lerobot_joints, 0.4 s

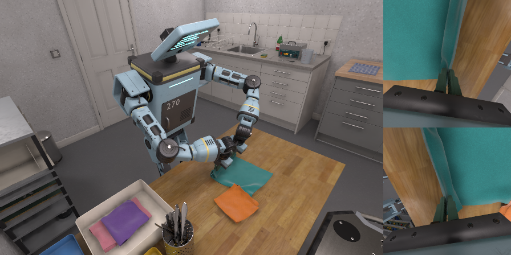R joints 68 9 -82 77 72 -91 -25, 380 -8 801, -30 0 -95, 95 1 -30, 5. L joints 93 28 -118 93 95 -65 -26, 372 149 802, -30 0 -96, -96 -1 30, 6. Torso joints 494. Base. Camera 917 -710 1651, -61 58 -54, 71 70 -4
{"right_j1.pos": 68.2, "right_j2.pos": 9.3, "right_j3.pos": -81.8, "right_j4.pos": 76.7, "right_j5.pos": 71.9, "right_j6.pos": -91.1, "right_j7.pos": -24.7, "right_grip.pos": 4, "left_j1.pos": 92.8, "left_j2.pos": 27.8, "left_j3.pos": -117.9, "left_j4.pos": 93.2, "left_j5.pos": 95.2, "left_j6.pos": -65.2, "left_j7.pos": -26.5, "left_grip.pos": 6, "t1.pos": 494.4, "forward.pos": 0.0, "left.pos": 0.0, "turn_left.pos": 0.0}

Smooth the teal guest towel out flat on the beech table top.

{"right_j1.pos": 69.6, "right_j2.pos": 0.6, "right_j3.pos": -79.4, "right_j4.pos": 52.4, "right_j5.pos": 79.8, "right_j6.pos": -95.7, "right_j7.pos": -39.9, "right_grip.pos": 6, "left_j1.pos": 88.1, "left_j2.pos": 20.8, "left_j3.pos": -114.7, "left_j4.pos": 71.9, "left_j5.pos": 109.3, "left_j6.pos": -76.1, "left_j7.pos": -43.5, "left_grip.pos": 5, "t1.pos": 495.0, "forward.pos": -0.1, "left.pos": 0.0, "turn_left.pos": 0.0}
